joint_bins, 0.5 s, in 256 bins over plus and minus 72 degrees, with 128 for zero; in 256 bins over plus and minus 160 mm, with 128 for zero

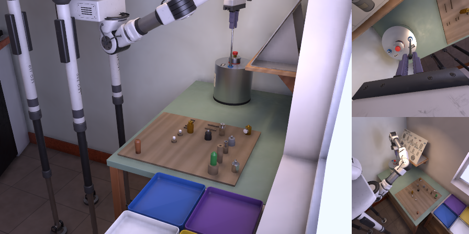R joints 10 117 -80 82 -64 102 94, 667 310 386, 0 0 -100, -29 -96 0, 13. Torso joints 666. Base. Camera 1095 -1257 741, -37 81 -46, 91 41 0

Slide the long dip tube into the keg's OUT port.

131 117 118 143 119 113 133 0 128 128 128 128
